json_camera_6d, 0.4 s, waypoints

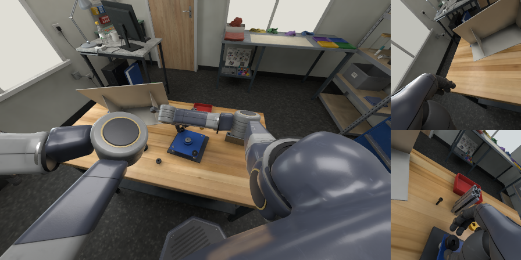R -75 -11 758, -1 64 77, 45 -68 58, 33, tips 15 23 124, 24 70 125, 7 70 125, -10 40 66, -22 39 59. L -454 80 348, 0 65 76, 50 66 -56, 96, tips 15 12 123, 21 -106 124, 4 -106 125, -13 -107 122, -28 -104 102. Base. Head -30 50. Camera 1438, 0 -65 -76
{"right": {"position": [-0.075, -0.011, 0.758], "rotation": [-0.891, -0.356, 0.283, 0.454, -0.680, 0.576], "gripper": 0.033, "thumb": [0.015, 0.023, 0.124], "index": [0.024, 0.070, 0.125], "middle": [0.007, 0.070, 0.125], "ring": [-0.010, 0.040, 0.066], "little": [-0.022, 0.039, 0.059]}, "left": {"position": [-0.454, 0.080, 0.348], "rotation": [0.864, -0.384, 0.327, 0.504, 0.658, -0.559], "gripper": 0.096, "thumb": [0.015, 0.012, 0.123], "index": [0.021, -0.106, 0.124], "middle": [0.004, -0.106, 0.125], "ring": [-0.013, -0.107, 0.122], "little": [-0.028, -0.104, 0.102]}, "base": [0.000, 0.000, 0.000], "head": [-0.518, 0.866]}

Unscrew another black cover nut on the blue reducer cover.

{"right": {"position": [-0.075, -0.009, 0.757], "rotation": [-0.280, -0.734, 0.618, 0.960, -0.217, 0.178], "gripper": 0.032, "thumb": [0.015, 0.022, 0.124], "index": [0.024, 0.070, 0.125], "middle": [0.007, 0.070, 0.125], "ring": [-0.010, 0.040, 0.066], "little": [-0.021, 0.039, 0.059]}, "left": {"position": [-0.454, 0.081, 0.348], "rotation": [0.864, -0.384, 0.326, 0.504, 0.658, -0.560], "gripper": 0.096, "thumb": [0.015, 0.012, 0.123], "index": [0.021, -0.106, 0.124], "middle": [0.004, -0.106, 0.125], "ring": [-0.013, -0.107, 0.122], "little": [-0.028, -0.104, 0.102]}, "base": [0.000, 0.000, 0.000], "head": [-0.518, 0.866]}
